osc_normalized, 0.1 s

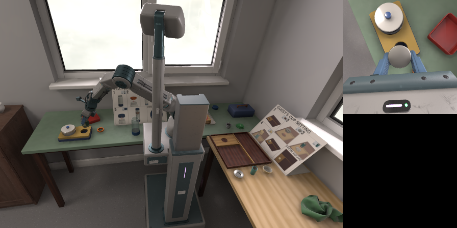R 252 611 134, 13 44 -89, 97 -26 1, 44. Base. Camera -834 230 917, 81 -16 -56, -15 -99 7

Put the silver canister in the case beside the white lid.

[0.010, 0.027, -0.061, 0.000, 0.000, 0.000, 0.35, 0.000, 0.000, 0.000]
